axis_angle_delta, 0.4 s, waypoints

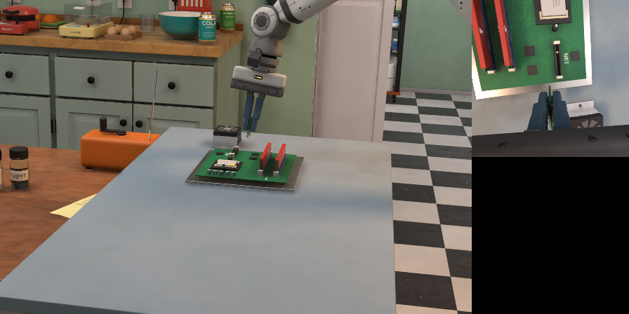R 680 -38 69, 11 17 -98, 98 13 14, 6. Camera 199 1553 480, 29 -91 -28, -95 -31 3

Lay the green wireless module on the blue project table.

position: -1.5 -4.7 -3.6; rotation: -0.69 -0.72 -0.09 11.2; gripper: 0.0
